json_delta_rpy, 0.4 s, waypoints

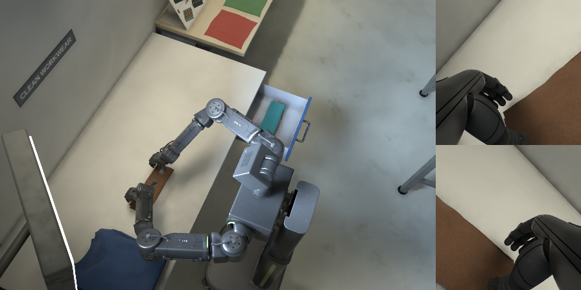R 572 -103 865, -13 1 -99, 99 -8 -13, 49, tips 13 8 105, 17 70 106, 3 70 105, -11 72 102, -22 70 93. L 589 79 865, -13 1 -99, -99 8 13, 49, tips 13 -8 105, 17 -70 106, 3 -70 105, -10 -71 102, -22 -70 93. Base. Camera 24 599 2641, 16 -46 -87, -92 -38 3

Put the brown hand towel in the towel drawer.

{"right": {"position": {"x": 14.9, "y": 0.5, "z": -42.9}, "rotation": {"roll": 0.0, "pitch": -0.2, "yaw": -0.1}, "grip": 0.62, "thumb": {"thumb_x": 0.1, "thumb_y": -1.2, "thumb_z": -0.2}, "index": {"index_x": 0.0, "index_y": 0.2, "index_z": 0.0}, "middle": {"middle_x": -0.8, "middle_y": 0.4, "middle_z": 0.0}, "ring": {"ring_x": 0.0, "ring_y": -0.2, "ring_z": 0.0}, "little": {"little_x": -1.1, "little_y": 3.1, "little_z": -0.8}}, "left": {"position": {"x": 13.2, "y": -5.3, "z": -43.3}, "rotation": {"roll": 0.0, "pitch": -0.4, "yaw": -1.2}, "thumb": {"thumb_x": 0.1, "thumb_y": -0.1, "thumb_z": 0.0}, "index": {"index_x": -0.3, "index_y": 0.0, "index_z": 0.0}, "middle": {"middle_x": 0.0, "middle_y": 0.2, "middle_z": 0.0}, "ring": {"ring_x": 0.0, "ring_y": 0.2, "ring_z": 0.0}, "little": {"little_x": -0.8, "little_y": -3.0, "little_z": -1.0}}, "base": {"forward": 0.0, "left": -0.1, "turn_left": 0.0}}
